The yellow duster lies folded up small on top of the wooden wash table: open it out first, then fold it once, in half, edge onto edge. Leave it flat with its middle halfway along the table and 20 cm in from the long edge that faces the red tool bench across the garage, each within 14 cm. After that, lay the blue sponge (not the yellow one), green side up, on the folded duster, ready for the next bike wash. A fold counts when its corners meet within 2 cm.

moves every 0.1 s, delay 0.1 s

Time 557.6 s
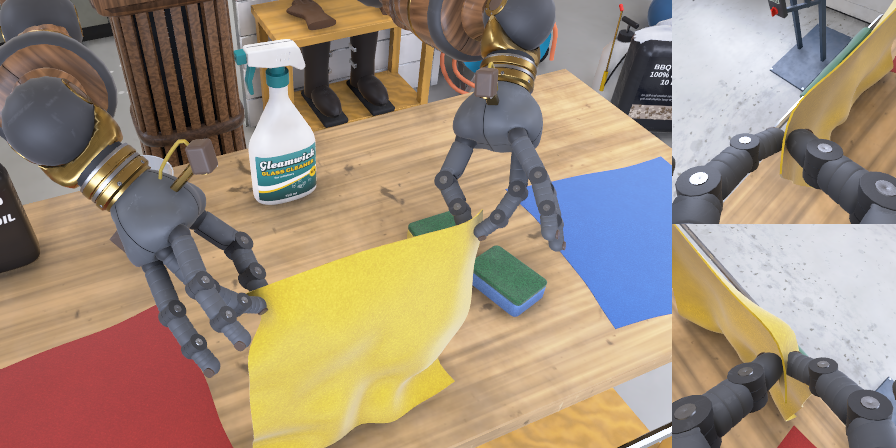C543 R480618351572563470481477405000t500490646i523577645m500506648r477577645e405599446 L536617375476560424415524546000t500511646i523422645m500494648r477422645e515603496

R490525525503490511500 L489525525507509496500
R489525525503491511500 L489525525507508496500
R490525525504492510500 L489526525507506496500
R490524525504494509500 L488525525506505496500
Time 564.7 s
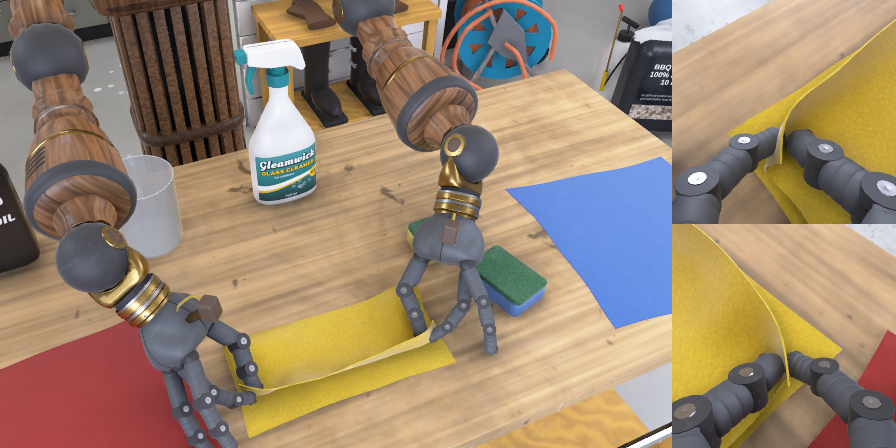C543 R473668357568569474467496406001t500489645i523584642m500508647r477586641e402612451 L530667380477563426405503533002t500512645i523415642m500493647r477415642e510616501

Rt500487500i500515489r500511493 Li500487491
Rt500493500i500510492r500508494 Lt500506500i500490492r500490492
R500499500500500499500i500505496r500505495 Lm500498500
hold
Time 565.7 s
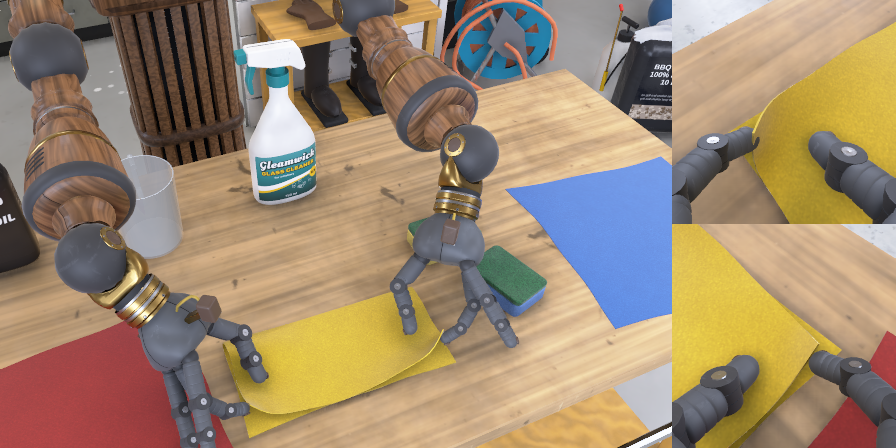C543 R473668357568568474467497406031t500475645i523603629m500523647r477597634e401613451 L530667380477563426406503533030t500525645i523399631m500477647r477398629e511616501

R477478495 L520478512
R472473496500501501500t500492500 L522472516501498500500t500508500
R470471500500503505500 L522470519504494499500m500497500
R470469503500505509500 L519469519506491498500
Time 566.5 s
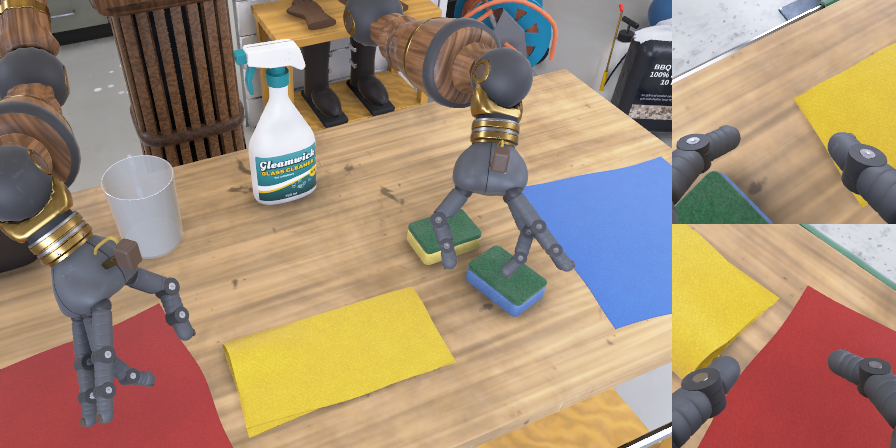C543 R449645357554577466458489410054t500463645i523603629m500535647r477598633e390624454 L546646392490570429402505518054t500537645i523399631m500465647r477397629e515624509

R478476504500505507500 L507486509503496499500
R484483503500503505500r500502498 L506490506502497499500
R492491501500501503500 L503495503
L501498501
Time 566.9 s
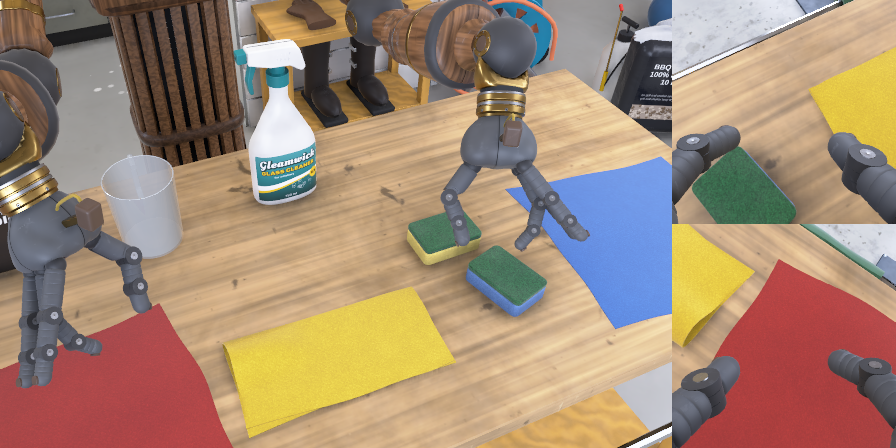C543 R440635358544581463454485413054t500463645i523603629m500535647r477597634e388623453 L549641396495573432401505513054t500537645i523399631m500465647r477397629e516624509

Rr500503498
hold
R500499501r500504497
Rr500505496
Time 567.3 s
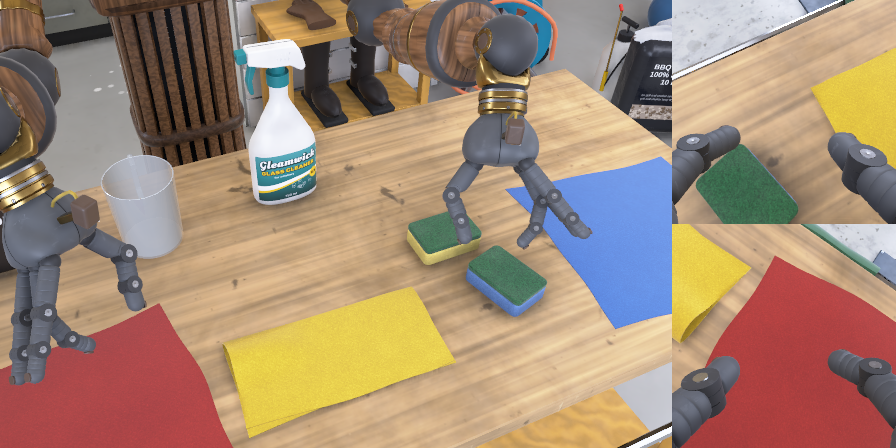C543 R440635358544582463454485413054t500463645i523603629m500535647r477599633e388623453 L549641396495573432401505513054t500537645i523399631m500465647r477397629e516624509

Lt500502501i500499499m500497501r500501501
Lt500512503i500505504m500488502r500508506
Lt500522504i500514510m500475503r500518513
Lt500531500i500521512m500472500r500523514
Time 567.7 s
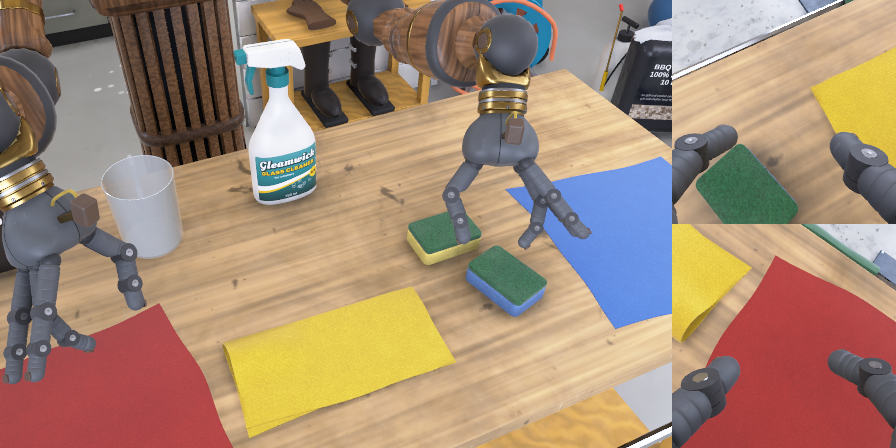C543 R440635358544582463454485413054t500463645i523603629m500535647r477602629e388623453 L549641396495573432401505513068t500543647i523404635m500458649r477402633e516624509

Lt500528497i500515508m500474497r500521511
Lt500519496m500484497r500513506
Li500506502
hold
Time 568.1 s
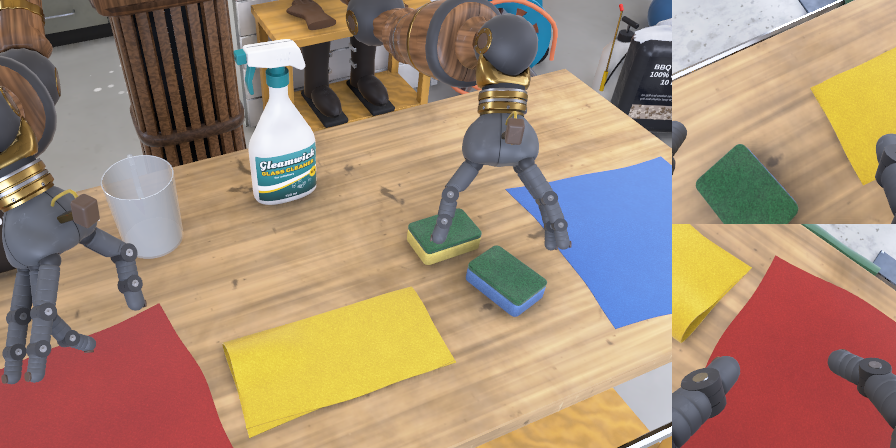C543 R440635358544582463454485413054t500463645i523603629m500535647r477603629e388623453 L549641396495573432401505513126t500572646i523422645m500428647r477425646e516624509

Li500503501
L501501501500498500500t500491500i500509500m500508500r500509500
L502504502501494501500t500488500i500512500m500512500r500513500
L503507504501489501500t500489500i500511500m500511500r500512500
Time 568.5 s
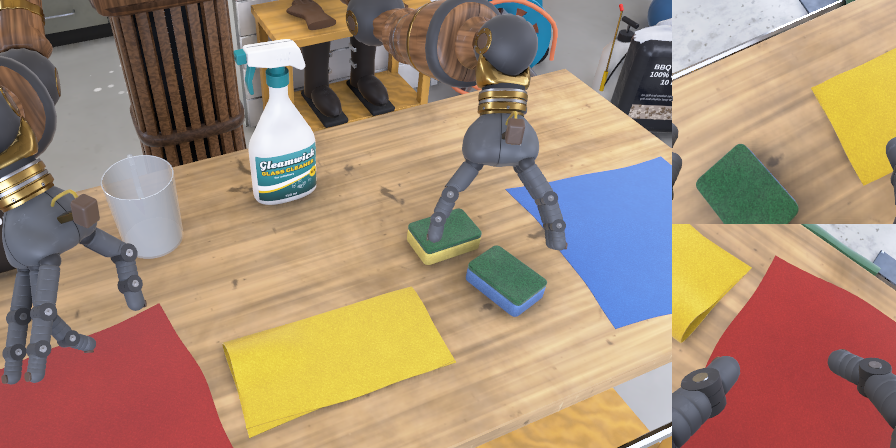C543 R440635358544582463454485413054t500463645i523603629m500535647r477603629e388623453 L550641396496573432401505511121t500570646i523431647m500432647r477432647e515625509

L505509505502485501500t500492500i500511500m500510500r500511500
L506511505502483502500t500494500i500510500m500509500r500505500
L506511505502483502500t500494500i500504500m500503500r500505500
L506512505502483501500t500494500i500503500m500503500r500504500
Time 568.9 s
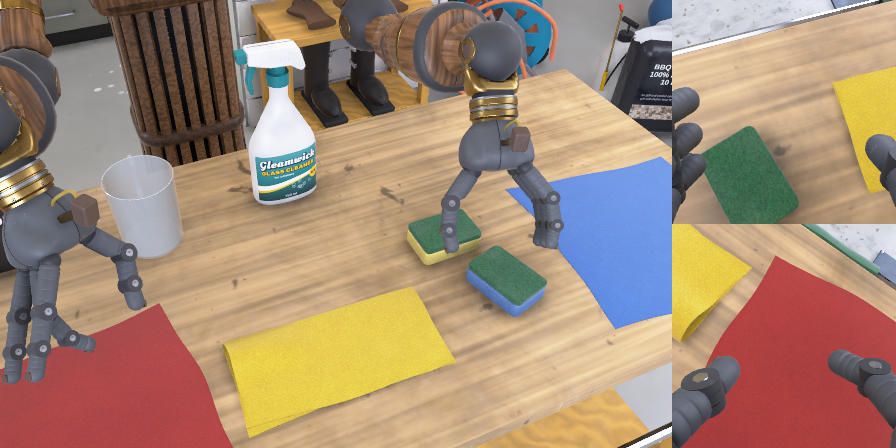C543 R440635358544582463454485413054t500463645i523603629m500535647r477603629e388623453 L552646398509575435401502488098t500560646i523445647m500444647r477443647e512628510

L506511505502482501500t500503500i500501500m500501500r500502500
L506511505502482501500t500499500i500504500m500504500r500504500
L506511505502483501500t500497499i500501500m500502500r500501500
L506511505502483502500t500497500i500501500m500501500r500502500
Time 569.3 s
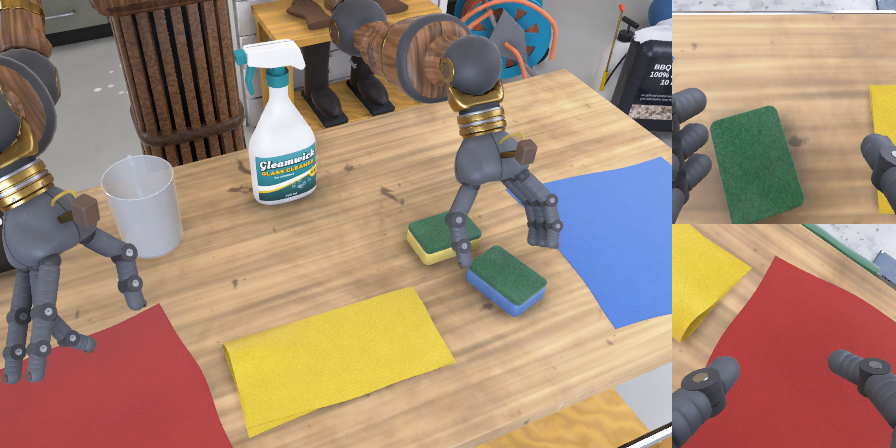C543 R440635358544582463454485413054t500463645i523603629m500535647r477603629e388623453 L556651401525577442407501462094t500558646i523447647m500447647r477447647e507630510

L506511505502483502500t500498499r500499500
L506510504501484501500t500498500i500501500m500501500r500501500
L505508503501488500500t500499500i500499500m500500499r500499500
L502504502501493500500
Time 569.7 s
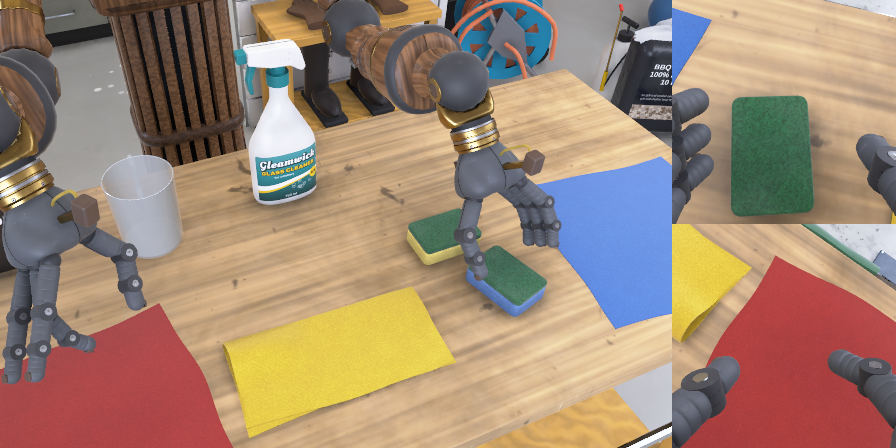C543 R440635358544582463454485413054t500463645i523603629m500535647r477603629e388623453 L559656403536579451419500441090t500555645i523447647m500447647r477447647e505629508

L500501502
L500500501
hold
hold
L500504501
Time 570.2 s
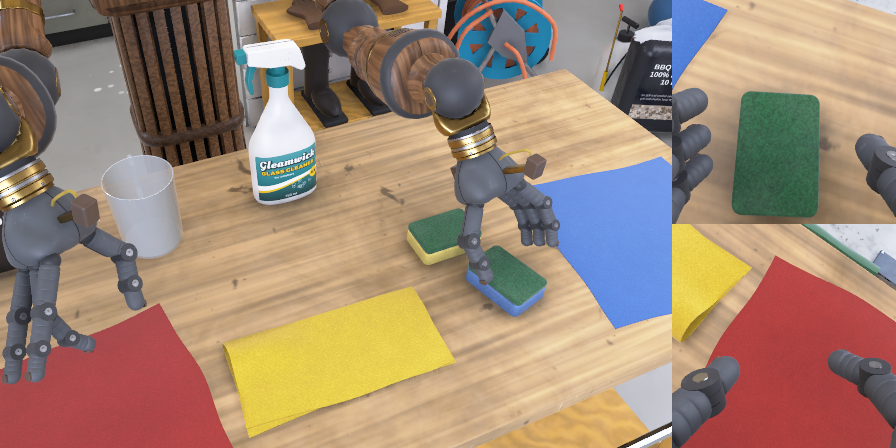C543 R440635358544582463454485413054t500463645i523603629m500535647r477603629e388623453 L559657403538580453422500438090t500555645i523447647m500447646r477447647e505629508

L500510502
L499516504
L499518504
L500515503
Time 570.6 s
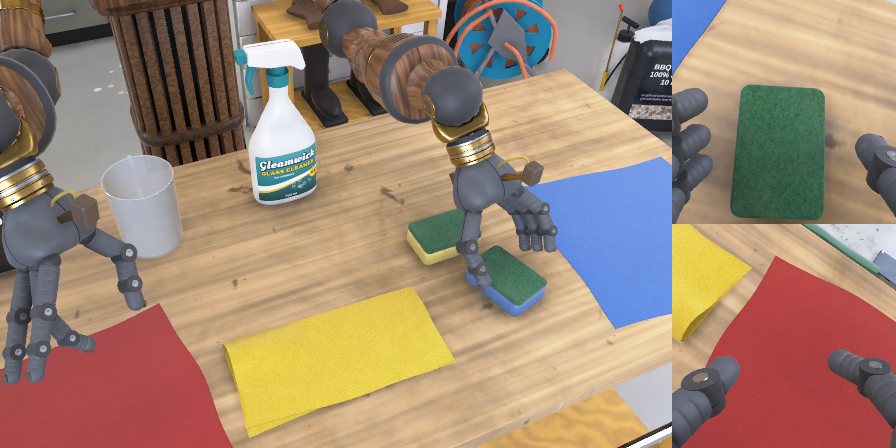C543 R440635358544582463454485413054t500463645i523603629m500535647r477603629e388623453 L559662404538580453422500438090t500555645i523447647m500447646r477447647e504631510

L500511502
L499506501
hold
hold
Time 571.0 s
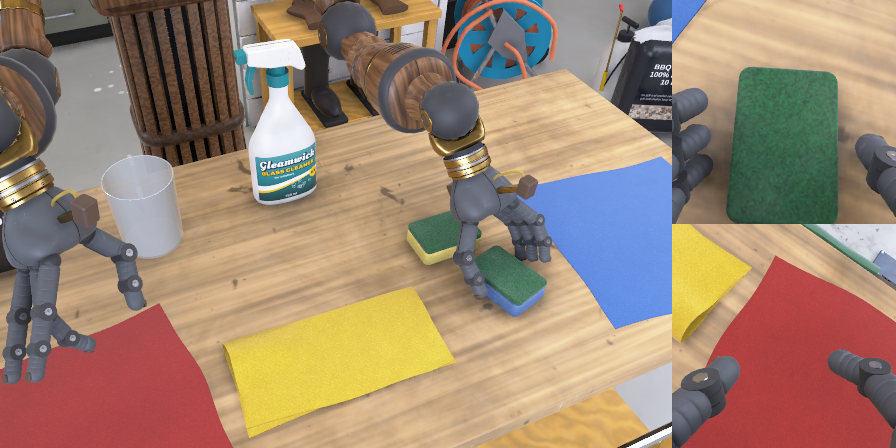C543 R440635358544582463454485413054t500463645i523603629m500535647r477603629e388623453 L559666405538580453422500438090t500555645i523447647m500447646r477447647e504632511

hold
Lt500496500i500503500m500505501r500504500
Lt500489500i500511500m500513501r500512500
Li500511500m500513500r500512500
Lt500491500i500511500m500511500r500512500
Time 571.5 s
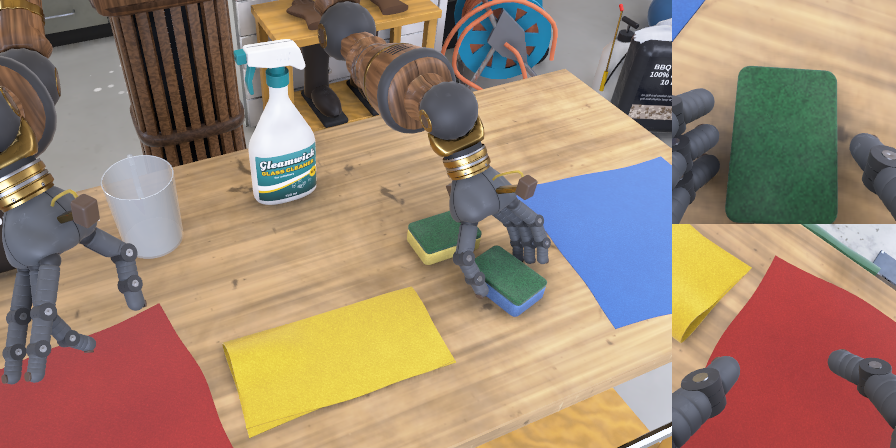C543 R440635358544582463454485413054t500463645i523603629m500535647r477603629e388623453 L559666405538580453422500438073t500547645i523455647m500457647r477456647e504632511

Li500512500m500512500r500512500
Lt500495500i500512500m500512500r500512500
Lt500494500i500512500m500511500r500511500
Lt500489500i500505500m500506500r500505500
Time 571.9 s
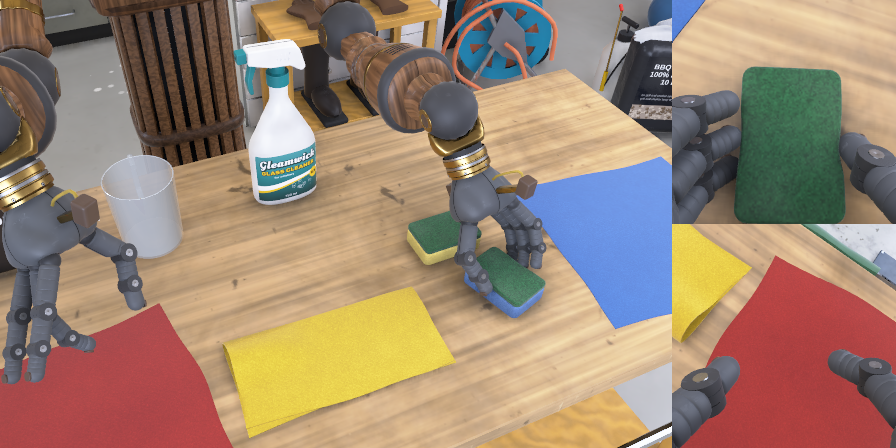C543 R440635358544582463454485413054t500463645i523603629m500535647r477603629e388623453 L559666405538580453422500438056t500542646i523468647m500469647r477468647e504632511

Lt500489500i500505500m500505500r500505500
Lt500488499
Lt500498499i500503499m500504499r500504499
Lt500494498i500505499m500507499r500507499
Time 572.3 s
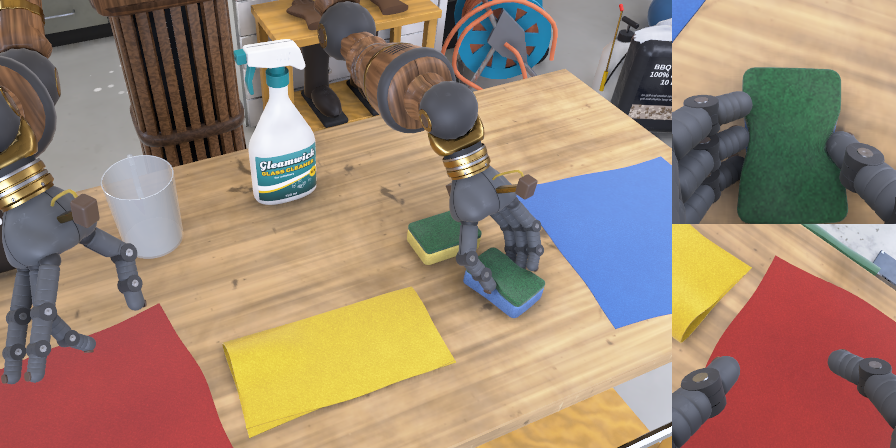C543 R440635358544582463454485413054t500463645i523603629m500535647r477603629e388623453 L559666405538580453422500438047t500536646i523473647m500471647r477470647e504632511

Lt500491498i500507499m500509499r500509499
Lm500508499r500508499
L500500501t500491498
Lt500491498i500503499m500507498r500507498
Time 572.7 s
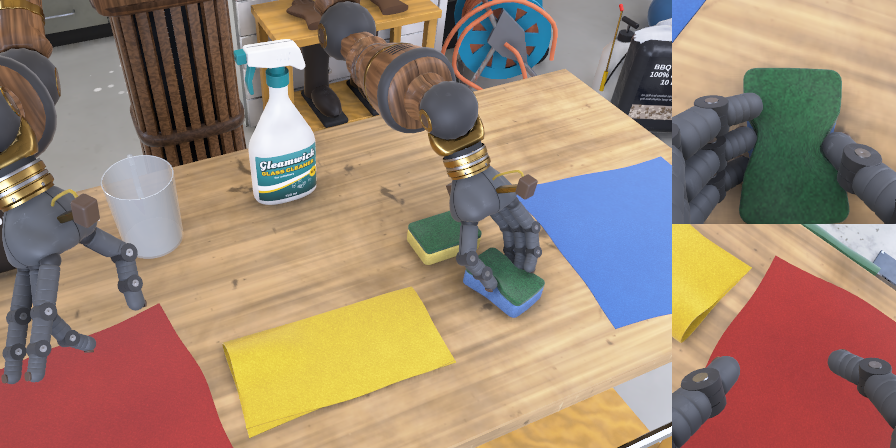C543 R440635358544582463454485413054t500463645i523603629m500535647r477603629e388623453 L559666405538580453422500438040t500533645i523479646m500476647r477474647e504632511

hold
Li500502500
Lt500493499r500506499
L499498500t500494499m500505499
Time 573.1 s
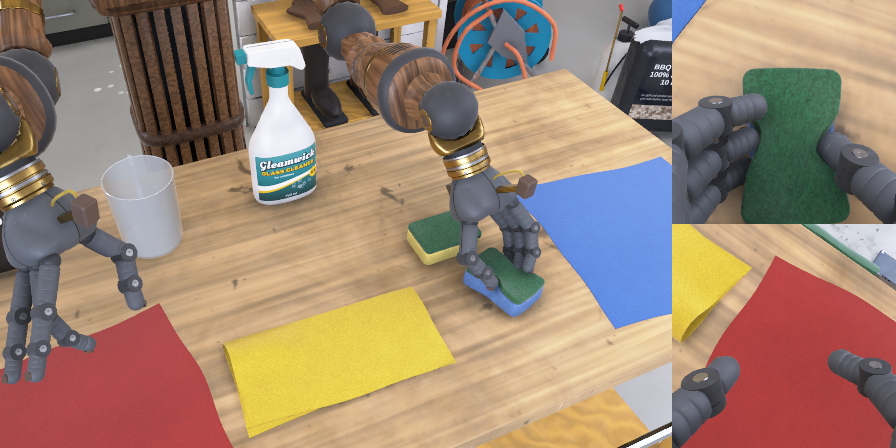C543 R440635358544582463454485413054t500463645i523603629m500535647r477603629e388623453 L559666405538580453422500438036t500531644i523481646m500477646r477476646e504632511

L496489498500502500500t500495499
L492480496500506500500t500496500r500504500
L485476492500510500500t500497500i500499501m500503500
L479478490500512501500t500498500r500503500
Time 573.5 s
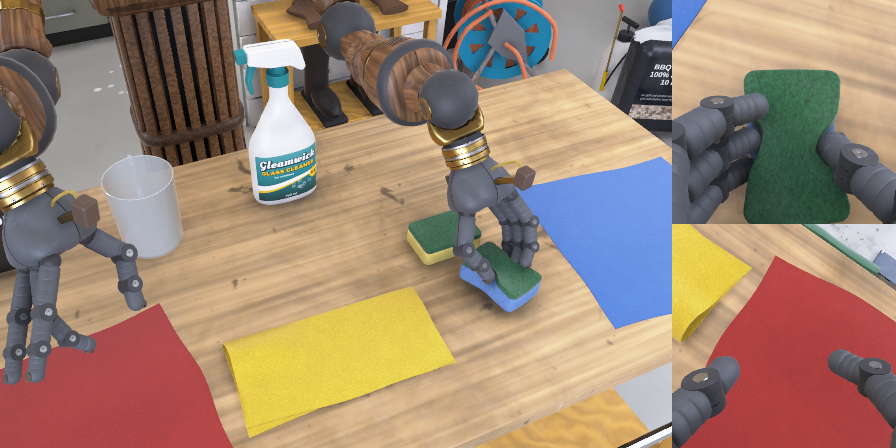C543 R440635358544582463454485413054t500463645i523603629m500535647r477603629e388623453 L555659403533580450417500445037t500532645i523481646m500477646r477476647e503631510

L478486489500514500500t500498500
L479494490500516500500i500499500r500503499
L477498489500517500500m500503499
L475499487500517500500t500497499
